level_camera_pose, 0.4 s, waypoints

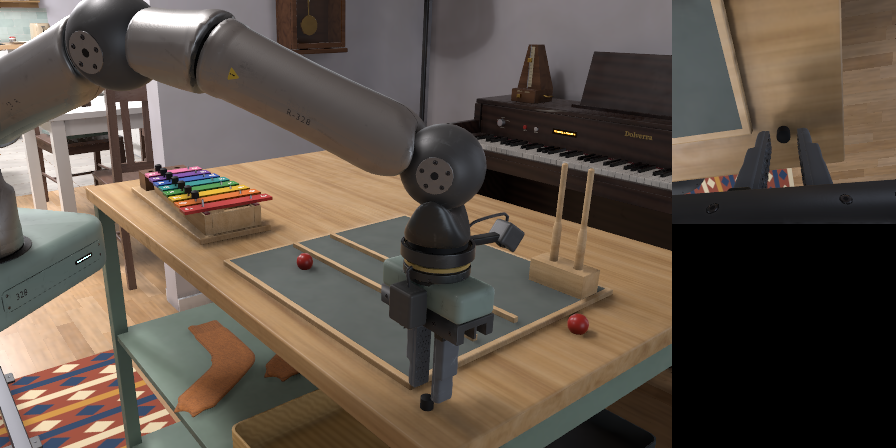R 95 354 540, 0 100 0, 55 0 -84, 24. Base. Camera 1186, 0 32 95, 100 0 0
R524589385500600500555500416024 B500500500

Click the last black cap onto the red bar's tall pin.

R523593385500600500556500417000
